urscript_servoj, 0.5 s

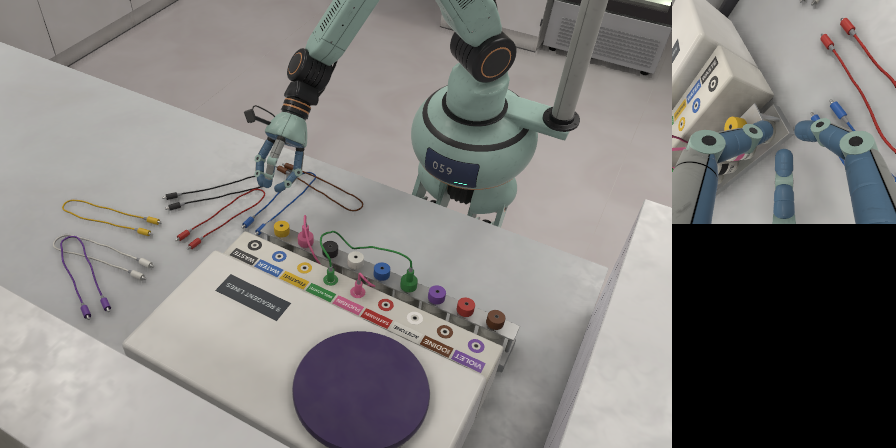R joints 37 24 117 101 32 38, 524 -246 124, 74 5 -67, -64 -26 -72, 24, tips 0 -20 147, 17 10 146, -17 10 147. Torso joints 298. Base. Camera 1360 392 1027, -62 -35 -70, -50 86 1
servoj([0.6393, 0.4144, 2.0355, 1.7612, 0.5645, 0.6582])
rq_move(212)
set_thumb([0.000, -0.020, 0.147])
set_index([0.017, 0.010, 0.146])
set_middle([-0.017, 0.010, 0.147])
set_torso([0.298])
set_base([0.000, 0.000, 0.0000])

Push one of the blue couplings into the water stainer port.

servoj([0.5725, 0.5898, 2.0058, 2.2091, 0.5416, 0.5162])
set_base([0.000, 0.000, -0.0003])
